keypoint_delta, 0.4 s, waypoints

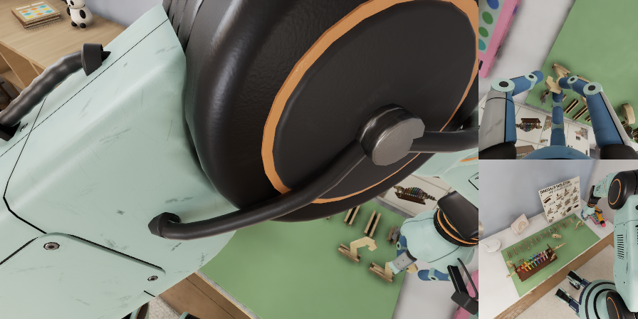R 308 502 163, 0 100 0, -81 0 58, 21, tips 0 -35 147, 10 4 145, -9 4 145. Base. Camera 600, 0 78 63, 100 0 0

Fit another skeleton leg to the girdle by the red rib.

R486405505488500510512500492t500500500i496499498m504499498 B500500500
